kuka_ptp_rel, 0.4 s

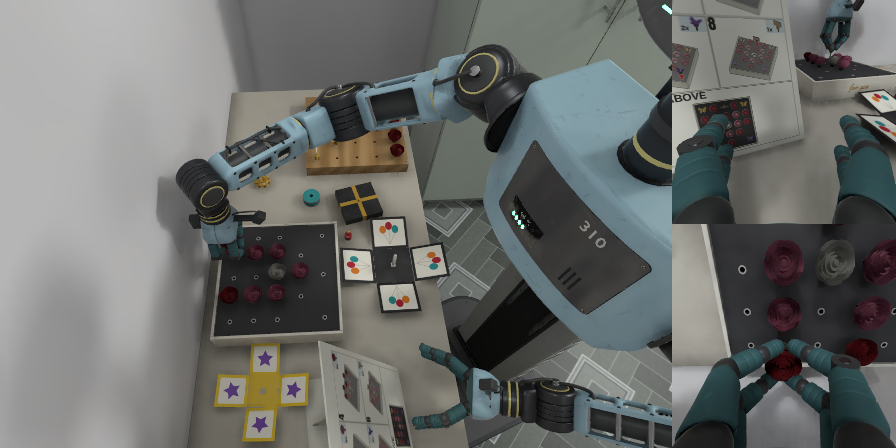R joints 43 43 -40 76 55 -94 -53, 530 -340 863, 0 0 -100, 34 94 0, 2, tips 19 -7 128, 19 11 130, -19 6 128, -19 -12 130. L joints -47 30 -30 117 -146 -14 -125, 275 64 815, 80 -54 -26, -56 -83 0, 112, tips 19 66 131, 19 -66 131, -19 -66 131, -19 66 131. Torso joints 731. Base. Camera 483 142 1642, -20 -49 -85, -92 39 -1

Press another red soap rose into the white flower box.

R: PTP_REL {A1 -0.52, A2 -0.40, A3 -0.29, A4 -0.78, A5 -0.40, A6 1.09, A7 -0.23}
R: GRIP(0.0)
